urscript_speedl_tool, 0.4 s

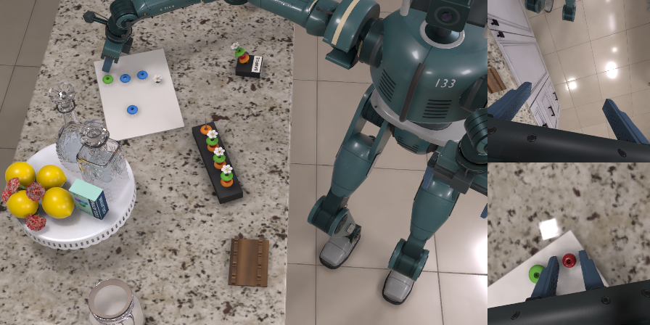R -373 1504 1366, -34 94 4, 12 0 99, 32. L 410 1173 726, 0 100 0, 84 0 -54, 110. Base. Camera 1526, 0 83 56, 100 0 0

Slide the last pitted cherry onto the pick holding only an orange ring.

speedl(in_tool([0.000, 0.000, 0.000, 0.00, 0.00, 0.00]), a=5) # right
rq_move(226) # right
speedl(in_tool([0.000, 0.000, 0.000, 0.00, 0.00, 0.00]), a=5) # left
rq_move(0) # left
set_base([0.000, 0.000, 0.000])
